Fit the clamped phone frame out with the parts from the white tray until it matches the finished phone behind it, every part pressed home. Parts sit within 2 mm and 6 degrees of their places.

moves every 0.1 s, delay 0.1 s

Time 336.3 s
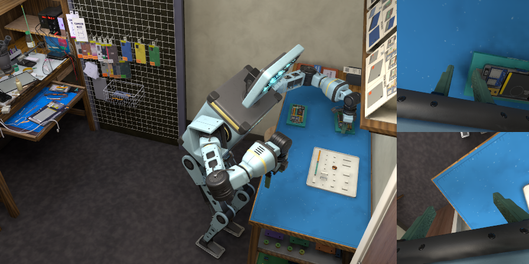C540 R586817551500600500561500579110e524782510 L708856679500600501527500596035e661802740

L482503456499502500500
L481504456500502500500
L481504457500502500500
L482503456500502500500
L483502455500502501500e512505465
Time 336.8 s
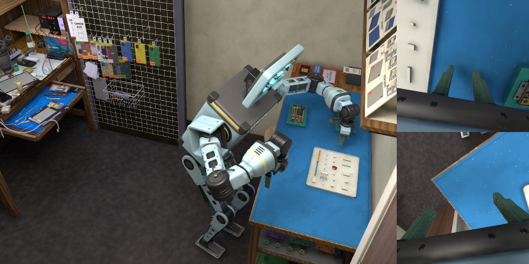C540 R586817551500600500561500579110e524782510 L699858656500600501531499595035e669806726

L483502454500502501500
L482502454500502500500
L481503456500502500500
L481503457
L480505459499501500500e504504464
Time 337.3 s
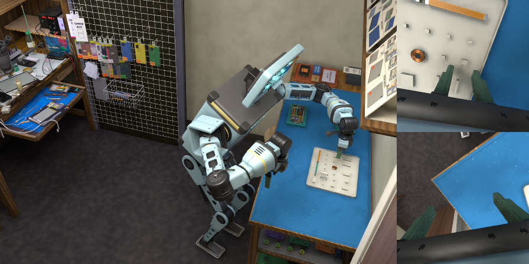C540 R586817551500600500561500579110e524782510 L689859631499600501535499594035e674810706

L480507463
L485513473
L491517483
L496516493
L499511498
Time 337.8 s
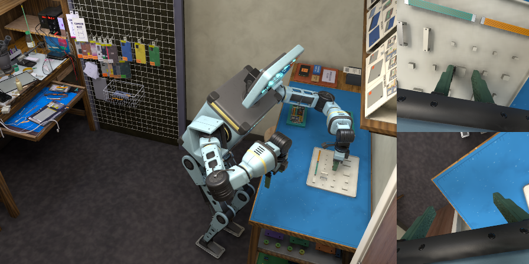C540 R586817551500600500561500579110e524782510 L681864614499600500535500594035e675813691

L499513498
L499514498
hold
hold
hold
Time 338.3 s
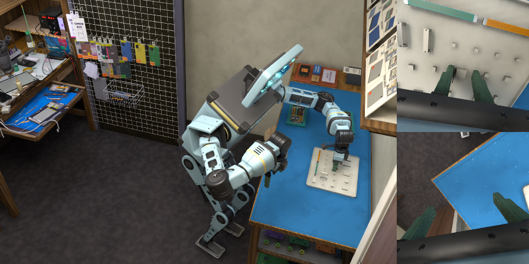C540 R586817551500600500561500579110e524782510 L681864614500600500535500594035e675813691

hold
L498512497
L498510496
hold
hold
